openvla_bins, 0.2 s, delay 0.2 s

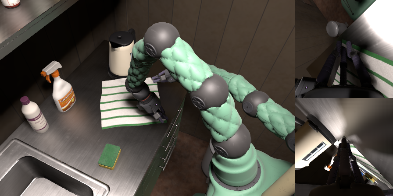R 42 -100 1291, -76 19 62, 56 66 50, 8. L 74 95 1128, 52 63 57, -60 75 -27, 16. Camera 1857, 0 -64 -77

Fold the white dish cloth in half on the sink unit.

128 129 128 128 128 128 0 128 129 128 127 127 127 2
